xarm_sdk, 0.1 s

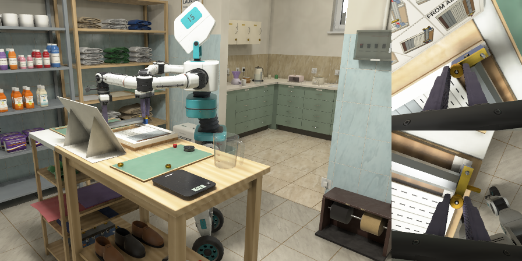R 393 66 103, 0 0 -100, -51 -86 0, 25. L 580 281 103, 0 0 -100, 43 -90 0, 24. Base. Camera -92 2108 572, 8 -96 -26, -100 -8 1
right.set_servo_cartesian([393.3, 65.6, 103.0, -179.7, 0.1, -30.4])
right.set_gripper_position(166)
left.set_servo_cartesian([580.3, 281.0, 103.0, -179.8, 0.0, 25.4])
left.set_gripper_position(162)
base.move(0.0, 0.0, 0.0)

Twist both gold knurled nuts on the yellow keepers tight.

right.set_servo_cartesian([393.3, 64.6, 106.0, -180.0, 0.5, -41.4])
right.set_gripper_position(97)
left.set_servo_cartesian([580.3, 281.0, 105.0, -179.8, 0.0, 18.4])
left.set_gripper_position(105)
base.move(0.0, 0.1, 0.0)
